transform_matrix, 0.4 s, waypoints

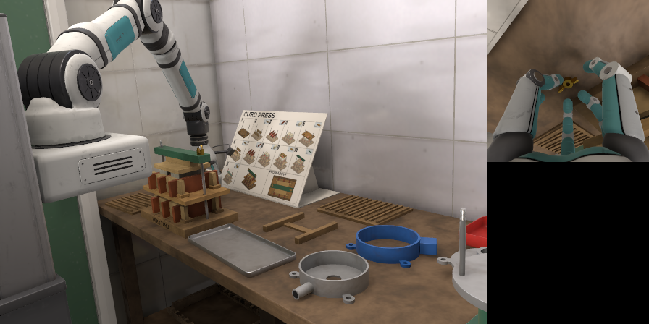R 587 322 43, 0 0 -100, -99 12 0, 37, tips 0 -27 147, 50 -16 150, 16 21 147, -16 22 147, -50 -17 150. Base. Camera -241 -822 423, 65 73 -21, 73 -67 -9
matrix: -0.121 -0.993 -0.001 0.587 -0.993 0.121 0.001 0.322 -0.001 0.002 -1.000 0.043; gripper: 0.037; thumb: 0.000 -0.027 0.147; index: 0.050 -0.016 0.150; middle: 0.016 0.021 0.147; ring: -0.016 0.022 0.147; little: -0.050 -0.017 0.150
base: 0.000 0.000 0.000

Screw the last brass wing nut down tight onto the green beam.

matrix: -0.112 -0.994 -0.002 0.587 -0.994 0.112 0.000 0.322 0.000 0.002 -1.000 0.016; thumb: 0.000 -0.026 0.147; index: 0.045 -0.015 0.148; ring: -0.016 0.021 0.147; little: -0.046 -0.015 0.148
